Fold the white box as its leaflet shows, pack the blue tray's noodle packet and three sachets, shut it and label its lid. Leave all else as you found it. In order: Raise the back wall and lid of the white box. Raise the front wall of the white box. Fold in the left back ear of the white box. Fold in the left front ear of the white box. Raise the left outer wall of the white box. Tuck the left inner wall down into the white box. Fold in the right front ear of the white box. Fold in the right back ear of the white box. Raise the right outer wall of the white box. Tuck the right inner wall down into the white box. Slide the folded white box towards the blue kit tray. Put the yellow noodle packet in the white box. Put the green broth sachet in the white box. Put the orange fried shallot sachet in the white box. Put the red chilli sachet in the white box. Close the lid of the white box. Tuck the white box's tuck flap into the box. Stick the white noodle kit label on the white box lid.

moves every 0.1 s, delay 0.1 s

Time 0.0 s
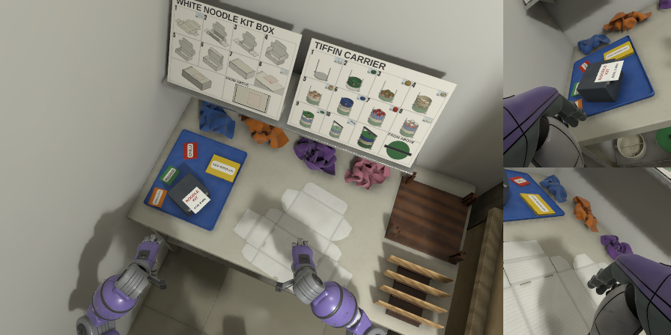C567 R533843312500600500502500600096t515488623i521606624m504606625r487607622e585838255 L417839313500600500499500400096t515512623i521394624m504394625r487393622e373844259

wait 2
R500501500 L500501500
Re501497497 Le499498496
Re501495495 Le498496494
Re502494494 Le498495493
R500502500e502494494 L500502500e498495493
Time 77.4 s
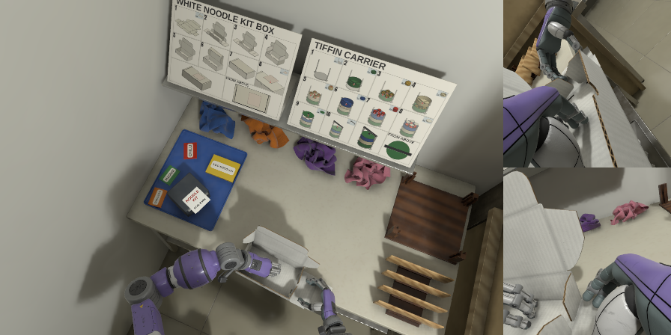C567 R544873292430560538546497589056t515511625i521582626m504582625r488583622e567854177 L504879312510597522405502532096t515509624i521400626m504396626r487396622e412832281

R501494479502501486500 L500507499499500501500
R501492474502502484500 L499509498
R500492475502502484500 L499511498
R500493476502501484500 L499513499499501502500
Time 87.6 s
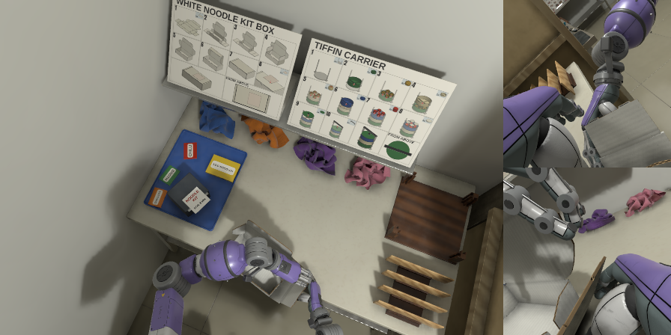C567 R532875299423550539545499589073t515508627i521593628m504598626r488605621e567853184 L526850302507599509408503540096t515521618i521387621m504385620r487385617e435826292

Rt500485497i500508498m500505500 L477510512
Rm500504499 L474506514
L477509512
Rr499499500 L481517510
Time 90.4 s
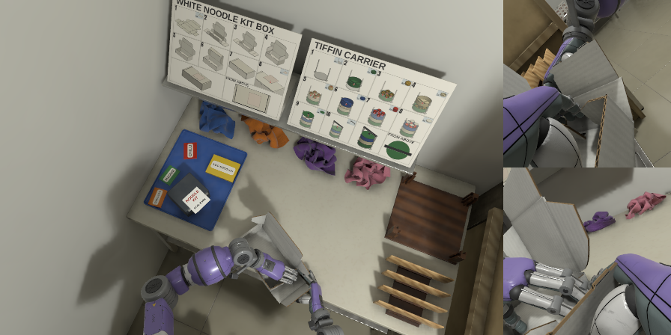C567 R533875298423550540544497590096t516489623i520606624m504604625r488604622e568853183 L517878307518598505409514539096t515521618i520390622m504384620r488384616e423836283

Rt517508501 L501517495500501503500i506486492
Ri503492502 Li507484491
Rt516508501i503492503 Lt501502500i507483490
Rt515508501 Li507483489
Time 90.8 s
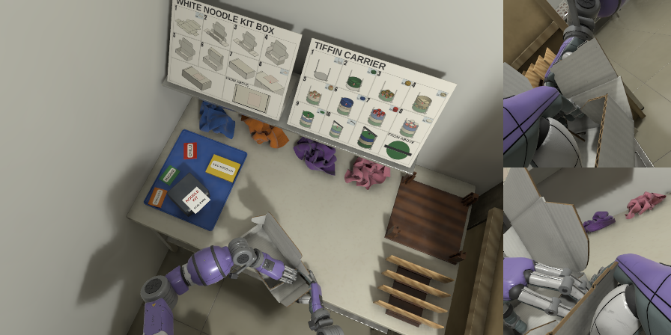C567 R533875298423550540544497590096t517490624i521605624m504604625r488604621e568853183 L517878308516598506409513538096t515520618i520387621m504384620r488384616e423836283

R501501501500500500500i503491503 Li507483489
Rr494499501 Lt501503499i508484489
Rt512508501 Li508490491
Ri501492502 Li508493493
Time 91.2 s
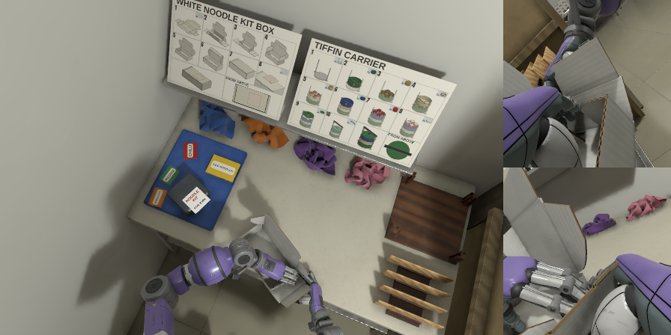C567 R533876298424551541544494590096t519489623i522604625m504604625r488604622e568853183 L517878307515599506408512538096t514521618i521378616m504384620r488384616e424836283

R500501501500500500500t511508501 Li508496494
Rt510508502 Lt503501500i507502499r499501501
Rt508508502r494501500 Lt505500500i507504501
Rt506508502 Lt503499500i506504502
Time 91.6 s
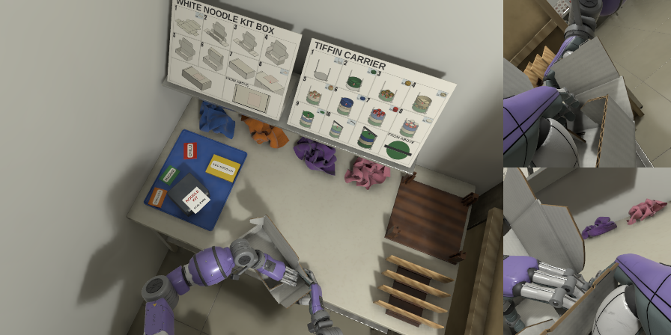C567 R533876298425551542544491589096t521488623i522601626m504604625r487603622e568853182 L517879307515599506408512538096t514523617i522375610m504384620r488384616e424836283

R500501501500500500500t506508501i500496501 Li505507506
Rt505507501r494501499 Lt504497501i505509507
Ri501497501 Lt502496501i504511508
Rt504506501i501498501 Lt504496501i504513508
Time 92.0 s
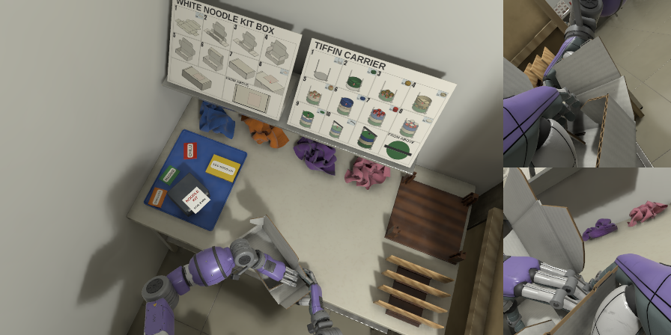C567 R533876298425550543544490589096t519488623i521600626m504604625r486604622e568853182 L518879307516599506409512539096t514524616i523375612m504384620r488384617e424836283

Rr496501500 Lt502495502i503515509r498501500
Rt504501500i501501500m500503500r496504500 Lt502497502i500509506r499501500
Rt504495498i501510495m500509497r496511496 Lt501492504i499509504m500503500r500501500
Rt504492497i501514491m500514493r497514493 Lt502479508i498517507m500507502r500502501
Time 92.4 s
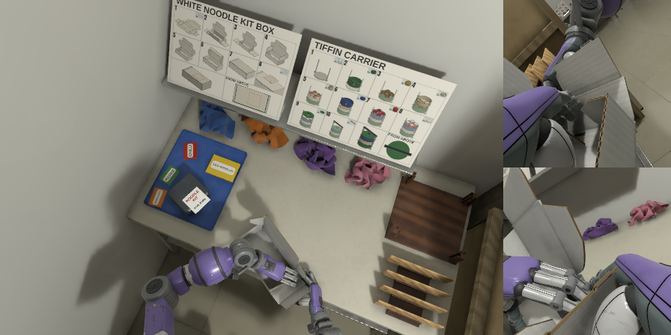C567 R533876298425550542543490589096t517490623i521602626m504604625r486605621e569853182 L518879307516598506409513539096t514524616i523376614m504384620r487385617e424836283

Rt503488493i501520485m500512492r497518489 Lt503467509i499523509m500511502r500504501
Rt504489493i499514490m500511492r498513490
Rt501492495i499508495r503508494 Li501517506
Rt500496497m500504498r504500499 Lt502473507i502511503m500501500r500501501
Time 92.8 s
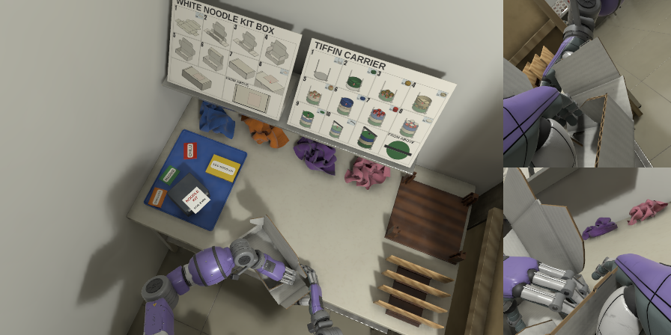C567 R533876298424550542544491589096t518479617i522620613m504619617r483624611e568853182 L517879307514599506409511539096t513520618i519388619m504394622r488387617e424836283

R501501501t499498498r504498501 Lt502476506i502506502m500498500
Rt497496498 Lt502480505i502503501m500497500r500499500
Rr501499501 Lt501483504i502501501m500496499
Lt501488503i502499501m500496499
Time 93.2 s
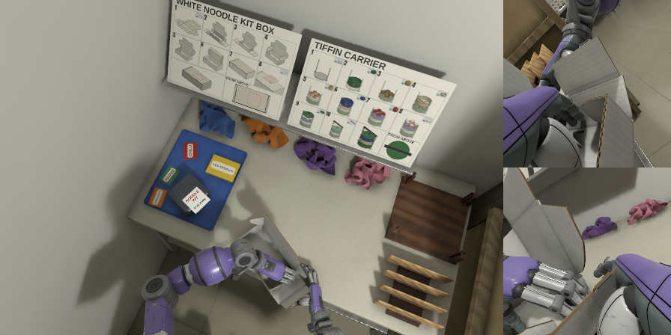C567 R533876298424550542544491589096t518477616i521622614m504623615r487624610e568853182 L517879307513599507408509539096t514518620i519394621m504394622r488387618e424836284

Rt499497499 Lt501492502i502498500m500495499r500499500
L502515497t501495501i502496499
Lt501498500i502495499m500496499
R496498504496500502500 Lt501499499r499500500
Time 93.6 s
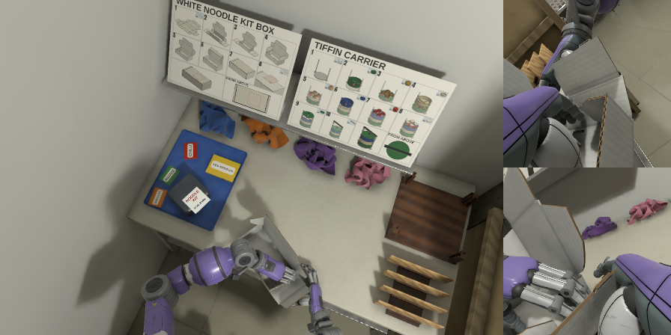C567 R533876298424550542544491589096t515471614i521622614m504623615r487623611e568853182 L516879307512599507408509539096t514518620i519393621m504389621r488385617e424835284

R492494508492501504500 Lt501499500i502493498
R506486500492505499500 Lt501499500
R525479489493510492500 Lt501499500m500499500r500499500
R530478491493515486500 Lt501499500
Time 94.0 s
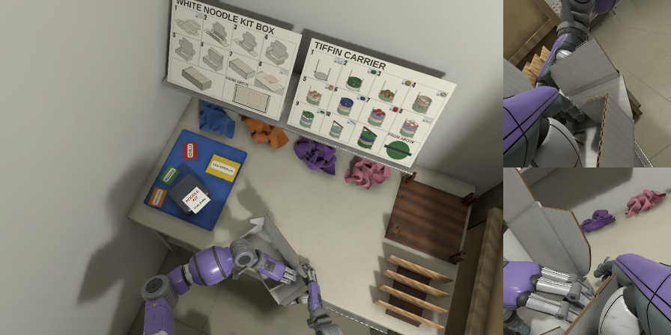C567 R533873298424552540546500589096t512471613i521622614m504623615r487623611e567854183 L517879307514599506409511539096t514520618i518395622m504386621r488385617e424836284

R523479500492518482500 Lt501499501i503491497
R517480507492520480500t504500499
R516480509493521479500 Lt501499501
R507482512494518482500t505501500
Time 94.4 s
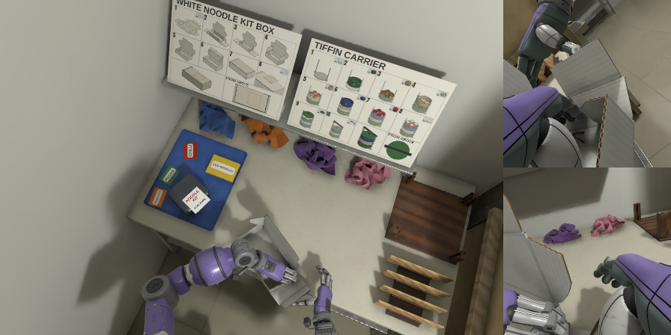C567 R544865297451572549566494575096t513470613i521622614m504623615r487623611e561857184 L517879307513599507408510539096t514521618i518394622m504386621r488384617e424836284

R495484516495515485500
R492490513496510491500
R497497506498504496500t504501500
R500501502t504501500
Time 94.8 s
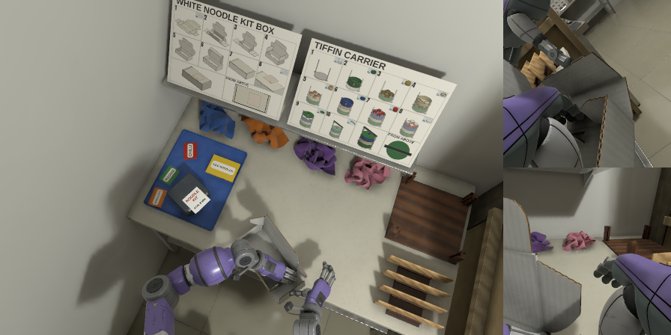C567 R545858301478583551578483560096t515470612i521622614m504623615r487623611e552858197 L517879307513599507408509539096t514521618i519391621m504386621r488384617e424836284

Rt503502500 Li502497499
Rt502501500 Lt502496502r499501500
Rt498500501 Li501500500
R500500502 Lt502495502
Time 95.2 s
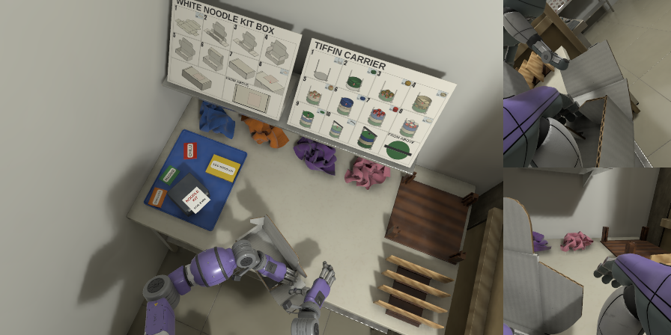C567 R545858302479584551578483560096t518472612i521622614m504623615r487623611e552858197 L517879306512599507408508539096t513523617i520387619m504386621r488384617e425836284

Rt497499501 Lt502494502i501501500m500501500
R500501502 Lt502493503i501501501
Lt502493503i500502501
Lt502491503i500503501m500501500
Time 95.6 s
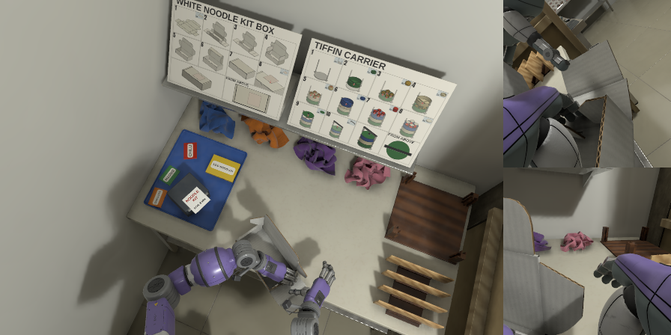C567 R545858302480584551578483560096t515471613i521622614m504623615r487623611e552858198 L517879306511599508408508539096t513522617i521387619m504386621r488384617e425836284

Lt502492503i500502501
R498502501500503500500e500500501 Lt502493503
R494503500500508500500e496500504 Lt502492503
R490504499500513500500e493500508 Lt502493503
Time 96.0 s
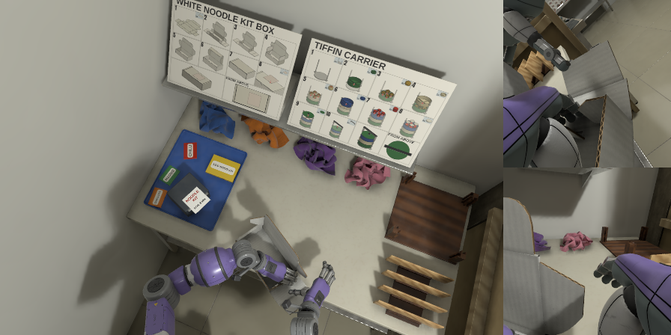C567 R544859302480584551579483558096t515471613i521622614m504623615r487623611e552858198 L517879306511599508408507539096t513522617i521388620m504387620r488384617e425836284

R489505499500515500500e492500510 Lt502494502i500500499m500499500
R490506499500515500500e489500511 Lt502495502i500499499
R489506499499515500500e483502511 Lt502496502
R489505499499515500500 Lt502494502
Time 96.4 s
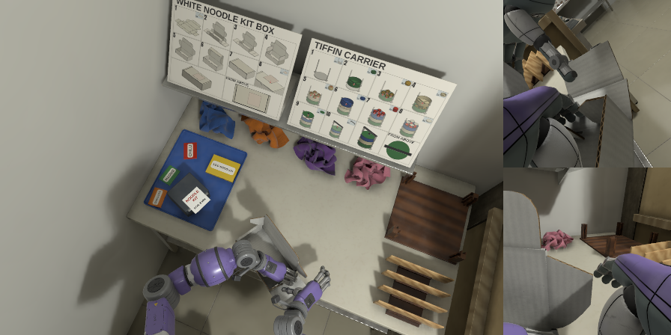C567 R540860301492583555590483540096t515471613i521622614m504623615r487623611e548858202 L517879306511599508408507539096t513522617i521388620m504386621r488384617e425836284

R489505499500515500500 Lt502491503i500502501m500501500
R491506499500512500500
R495509500
R499511501 Lt502492503
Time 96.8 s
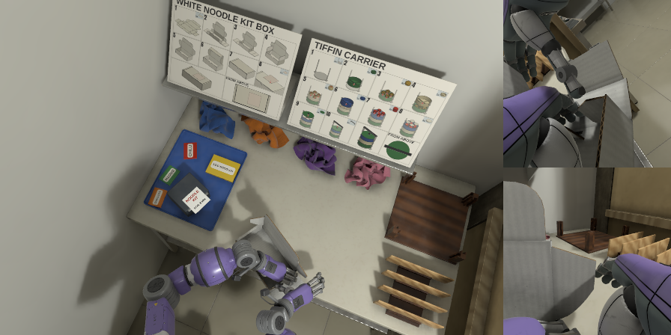C567 R536862300503583555596483520096t515471613i521622614m504623615r487623611e538859206 L517879307511599508408507539096t513521617i520388620m504387621r488384617e425836284

R500512502500500500500
R500510502 Lt502493503i500501500
R499508502t498501500
R499503503
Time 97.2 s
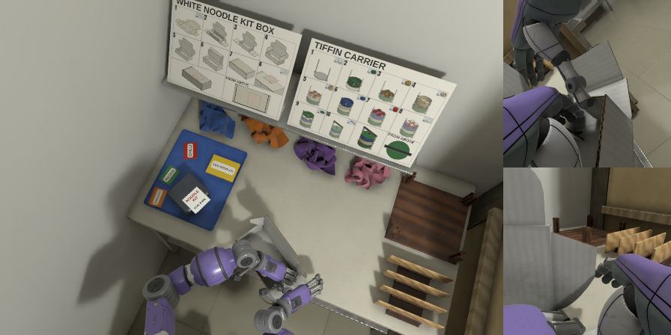C567 R536866300504583555597483519096t517470613i521622614m504623615r487623611e537860204 L517879306511599508408507539096t513522617i520389620m504387620r488384617e425836284

R498502504t497501500 Lt502491503
Rt496501500 Lt502489504i500502501m500501501r500501500
R499501503
R500501502
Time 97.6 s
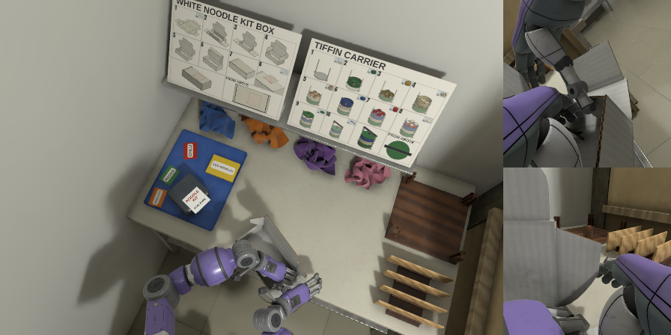C567 R535867301504583555597483519096t516471613i521622614m504623615r487623611e536860205 L517879306511599508408507539096t513522617i520389620m504387621r488385617e425836284

Lt502491504i500501501
Lt502492503i501500500m500499499r500499500
Lt502494502i501499499
Rt499501500 Lt502495502i501498499m500498499
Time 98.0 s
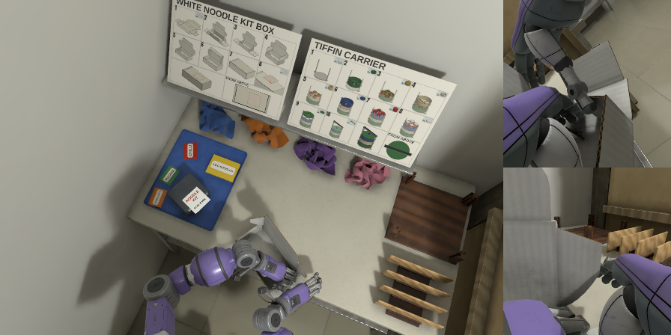C567 R535867301504583555597483519096t514471613i521622614m504623615r487623611e536860205 L517879306511599508408507539096t513522618i520390621m504388621r488385616e425836284

R501501501 Lm500499500
Rt499500500 Lt502492503i500500501m500500501r500501501
Rt499498499 Lt502490503i500502501m500501500
Lt502491503m500501500r500502501
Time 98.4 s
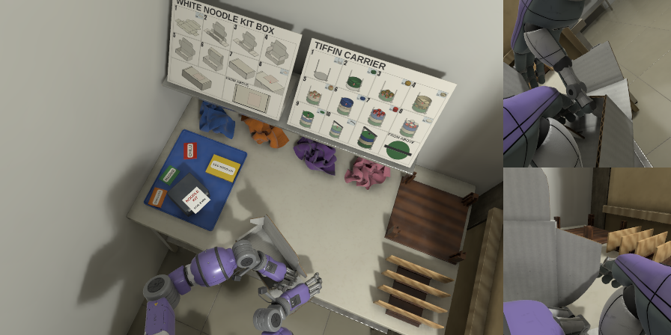C567 R535867301504583555597483519096t514471612i521622614m504623615r487623611e536860205 L517879306511599508408507539096t513522618i521388620m504386621r488384617e425836284

Lt502493503i500501500r500501500
Rt499498499 Lt502495502i500499500m500499500
R500501500t499498499
R502495497
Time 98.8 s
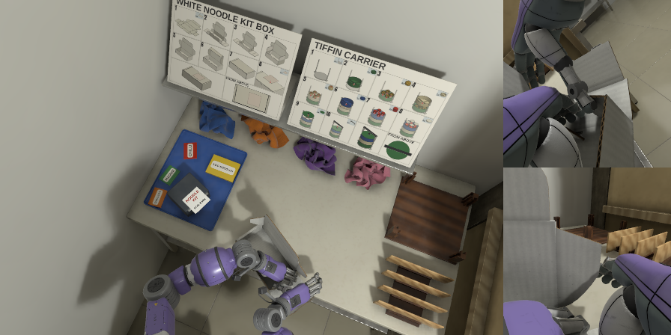C567 R535867301504583555597483519096t514469612i521622614m504623615r487623611e536860205 L517879306511599508408507539096t513522617i521389620m504387621r488385617e425836284

R505488495t499498499e506499501 Lt502496502i500499500
R505484496t499499499e506497504 Li500499499
R503483498t501501501e503497506 Lt502497501
R501489500t501503502 Li500498499m500499499
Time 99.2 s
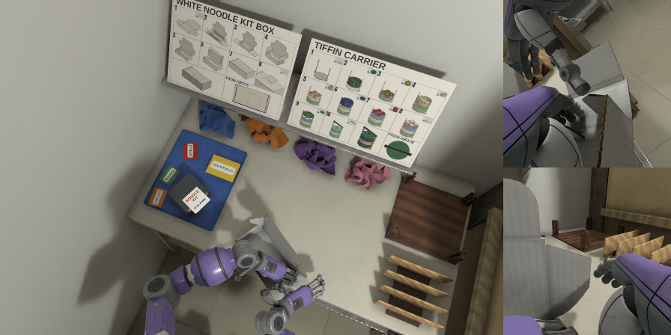C567 R537861298504583555597483519096t513467611i521622614m504623615r487623611e538860205 L517879306511599508408507539096t513522617i521388620m504386621r488385617e425836284

Rt501503502
R500500502 Lt502495502i500500501
hold
Li500502500
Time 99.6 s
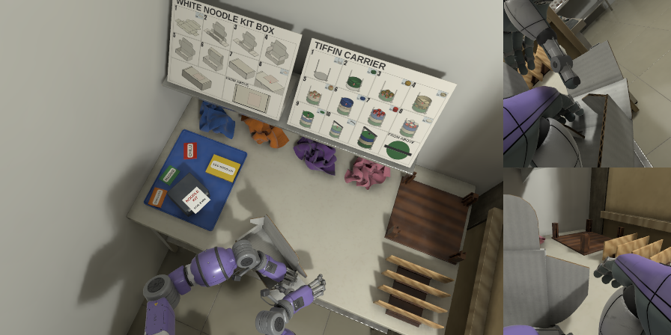C567 R537859298504583555597483519096t515470613i521622614m504623615r487623611e538859206 L517879306511599508408507539096t513522617i521386620m504386620r488385616e425836284

Lt502496502i500501500m500500501
R500504501 Lt502497501
R499509499499501500500 Lt502495502
R498512499 Lt502494502i500501500m500501500
R499511500 Lt502495502i500501500
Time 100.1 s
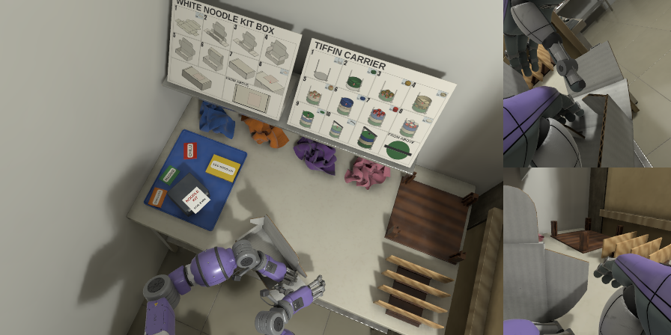C567 R537862298504584554597483518096t515471613i521622614m504623615r487623611e538859206 L517879306511599508408507539096t513522617i521387620m504385621r488385616e425836284

R500510501 Lt502496502i500500499
R500509501
R500509501 Lt502494502i500501500
R500511501 Lt502491503i500502501m500501500
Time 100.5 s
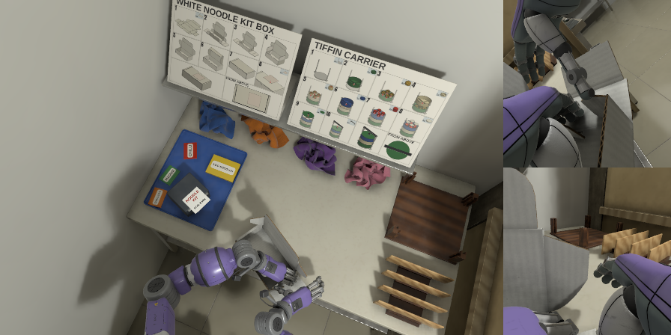C567 R537865298504584555597483518096t516470613i521622614m504623615r487623611e538860204 L517879306511599508408507539096t513522617i521388619m504386621r488385616e425836284

R499512502500500499500 Lt502487505i500504503m500502501r499501501
R499510503t495502501 Li500504502
R498508504
R498507504t492504502 Lt503490504i500501500
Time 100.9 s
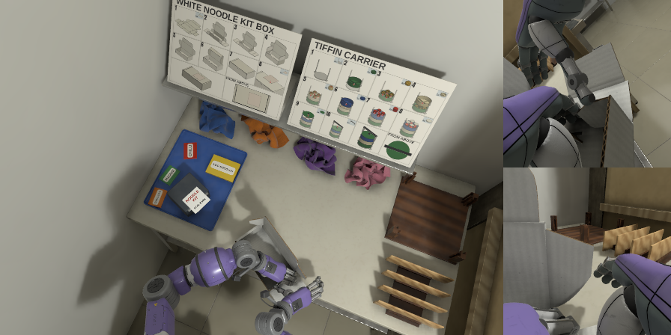C567 R536866298502583555597485518096t520469612i521622614m504623615r487623611e537861203 L517879306511599508408507539096t512522617i521390621m504388621r488385617e425836284

R499507504t491504502 Lt503492503i500499499m500499499
Rt490504502 Lt503494502i500498499m500498499
R500507502t489505502 Lt503495502i500497499
Rt488505502 Lt503494502i500498500
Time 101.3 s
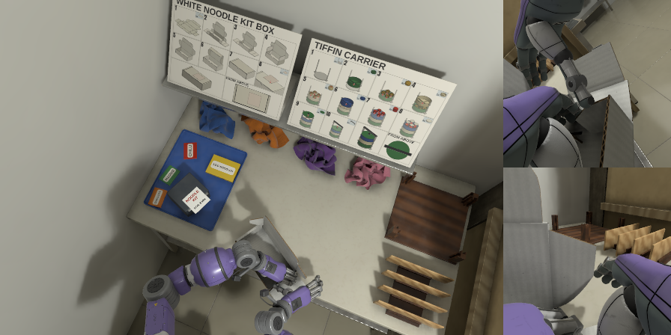C567 R536866299502583555597486518096t520469612i521622614m504623615r487623611e537860204 L517879306511599508408507539096t513522617i521389620m504387621r488385617e425836284

Rt488505502 Lt502493503
Rt489506502 Lt502494502i500501500
R502503500t489506502 Lt502495502i501500500
R504495496t489506502e506499499 Lt502496502i500499500
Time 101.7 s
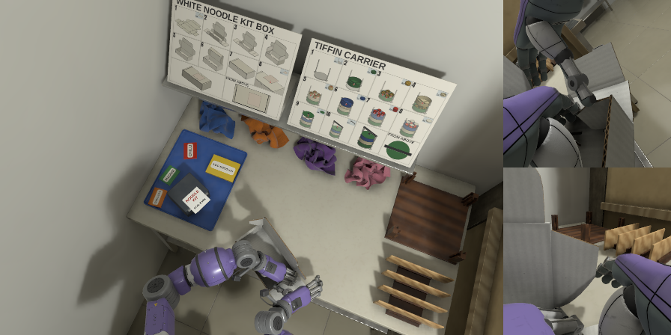C567 R536866299502583555597486518096t516470612i521622614m504623615r487623611e537860204 L517879306511599508408507539096t513522617i521388620m504386621r488385617e425836284

R505488495e507498501
R504484497e505497504 Lr500500499
R502486499t505498500 Lm500499500
Rt508496499 Lt502496502
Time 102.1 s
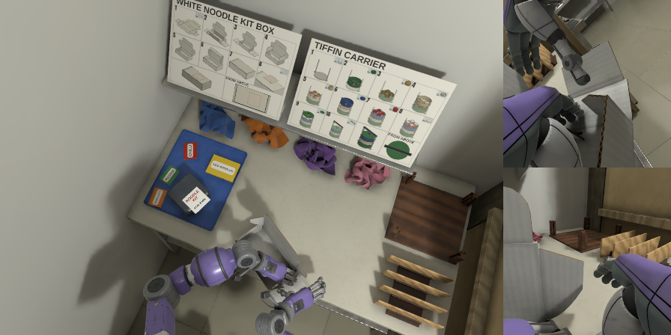C567 R537860296504583555597483518096t506475614i521622614m504623615r487623611e539860204 L517879306511599508408507539096t513523617i521387620m504386621r487386617e425836284

R500499502t508496499 Li500499499r500499500
Lt503497501r500498499
hold
hold
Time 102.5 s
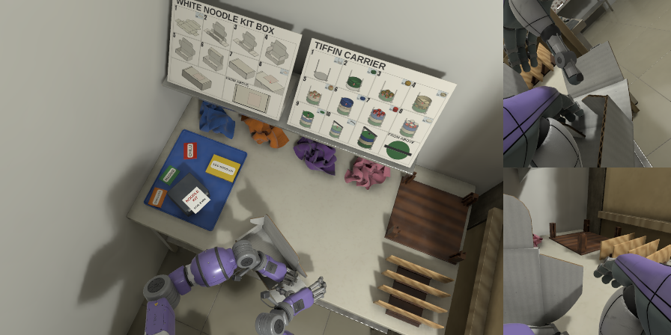C567 R537859296505583555597483518096t514472613i521622614m504623615r487623611e539859205 L518880306511599508408508539096t513523617i521387620m504386621r488384616e425836284

Lt502497502
R499503504 Lt502496502r500499500
R497509509499498500500 Li500501501
R496512510 Lt502494502
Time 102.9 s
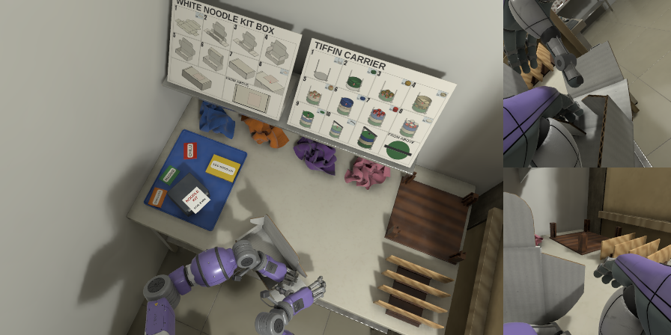C567 R537860297505583555597482518096t515471613i521622614m504623615r487623611e538859205 L518880306511599508408507539096t513523617i520386619m504386621r488383615e425836284

R498511506500499500500 Lr500501500
R499510502
R500509501 Lt502496502i501501500
R500509501 Li501500500r500499500
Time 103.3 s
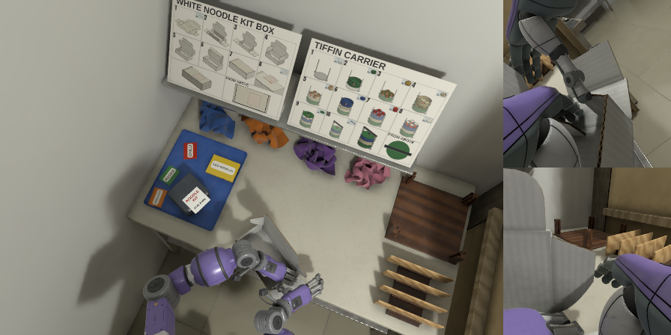C567 R536865299504584555596482520096t515471613i521622614m504623615r487623611e538860205 L517879306511599508408507539096t513522617i520386620m504386621r488383615e425836284

R500510501 Lt502497502
R500509502
R499505502 Lt502497501r500501500
R498503503t496500500
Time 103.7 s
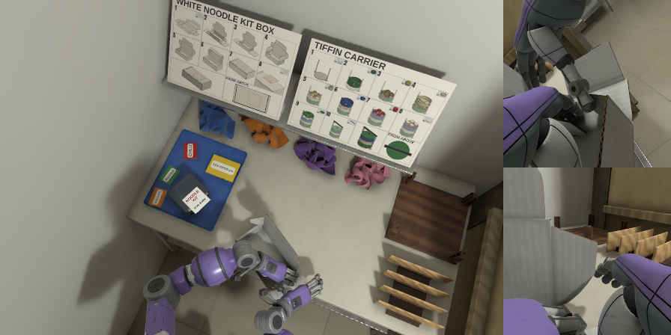C567 R536867300503584555596483520096t518471613i521622614m504623615r487623611e537860204 L518880306511599508408508539096t512524617i521386620m504386621r488382615e425836284

R498502503
R498502503t495500500 Lr499500500
Lr499499500
hold
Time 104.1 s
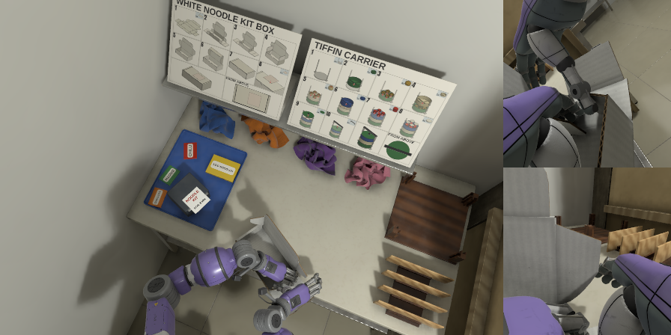C567 R535868300503584555596483520096t516471613i521622614m504623615r487623611e537860204 L517880306511599508408507539096t513522617i521386620m504386621r488383615e425836284

R500501501
Rt497500499 Lr500501500
R501498500
R503490497t497500499
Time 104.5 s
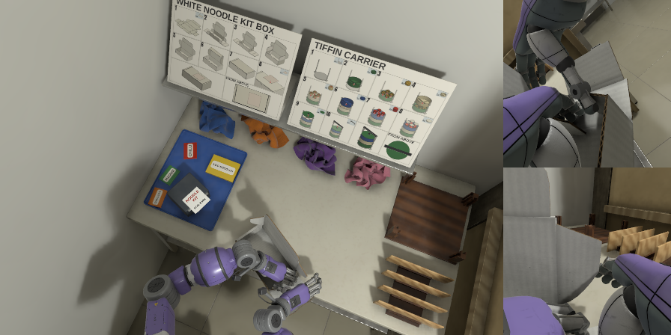C567 R535868300503584555596483520096t515471613i521622614m504623615r487623611e537860204 L517880306511599508408507539096t513522617i521386620m504386621r488382615e425836284

R505483496e507498502
R503480498e506497506 Lr500499500
R501485501t501500501
R500493502t502500501
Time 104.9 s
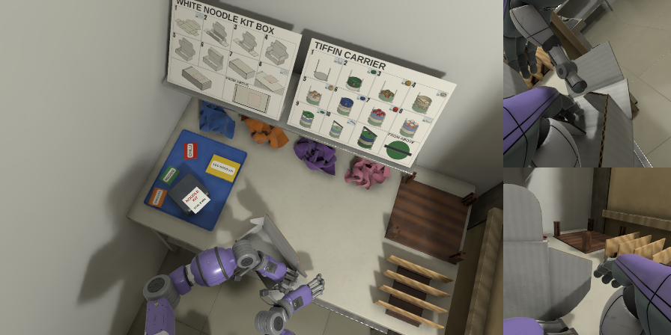C567 R536860299504584555596483520096t512471612i521622614m504623615r487623611e538859206 L517880306511599508408507539096t513522617i521386620m504386621r488382615e425836284

Lr500501500
hold
Rt501500500
Lr500499500
hold
R498506504
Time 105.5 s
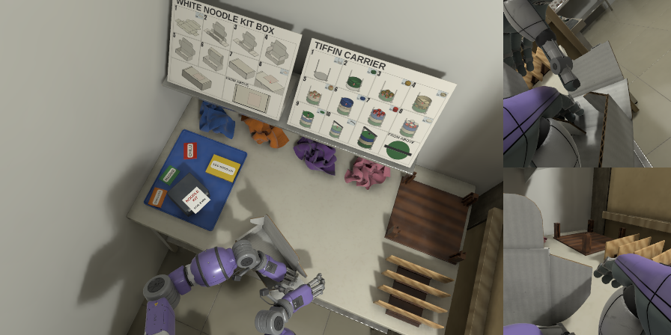C567 R536859299504584555596482520096t515471613i521622614m504623615r487623611e538859207 L517880306511599508408507539096t513522617i521386620m504386621r488382614e425836284

R495511506 Lr499501500
R496512505
R499510502
R500509501 Lr500499500
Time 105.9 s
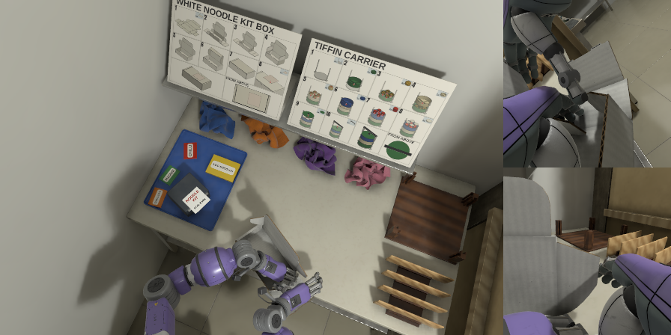C567 R535863300504584555596483520096t515471613i521622614m504623615r487623611e537859206 L517880306511599508408507539096t513522617i521386620m504386621r487382614e425836284

R500509501 Li500500499
R501509502
R501509502 Lr500501500
R499506502 Lt502495502i500501501r500502501
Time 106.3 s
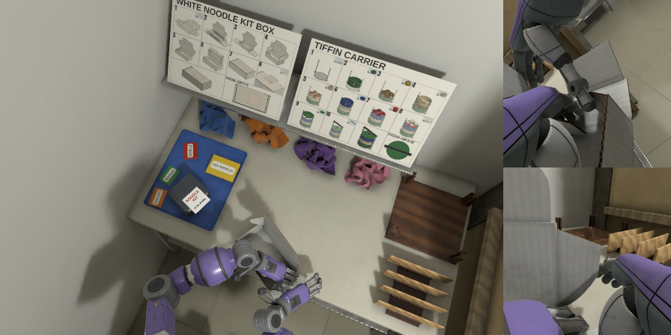C567 R535866300504584555596482520096t515471613i521622614m504623615r487623611e537860205 L517880306511599508408507539096t513522617i521386619m504386621r488380614e425836284

R498503503 Lt502491503i500503501m500502500
R498501503 Lt502488504i500505502
R498500503 Lt502489504r500501501
R499501503 Lt502489504r500502501
